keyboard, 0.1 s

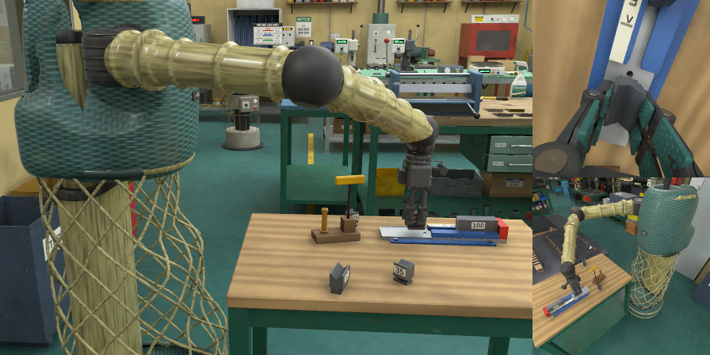R 393 504 1298, 0 100 0, -8 0 -100, 30. Base. Camera 563, 0 29 96, 100 1 0

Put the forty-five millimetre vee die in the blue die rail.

> d1 f1 x30
